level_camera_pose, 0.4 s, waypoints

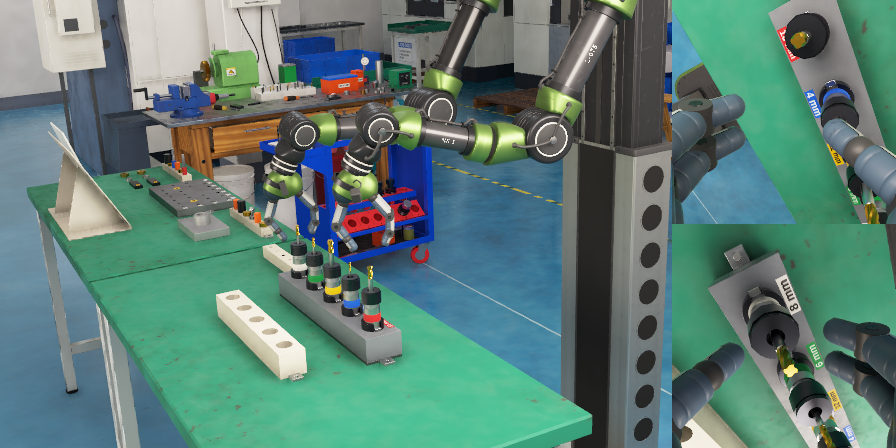R -129 613 1975, 21 98 3, 97 -21 12, 50, tips 0 -34 145, 12 33 147, -12 33 146. L 31 558 1700, 19 98 -3, -98 19 9, 49, tips 0 34 145, 12 -33 147, -12 -32 147. Base. Camera 781, -2 29 96, 100 6 0
R468653744521598503597479512050t500500500i500500500m500500500 L508639675519598497402519509049t500500500i500500500m500500500 B500500500

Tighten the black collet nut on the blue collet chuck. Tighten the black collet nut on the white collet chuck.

R468663744520598503597479512050 L497658684519598497403519512048
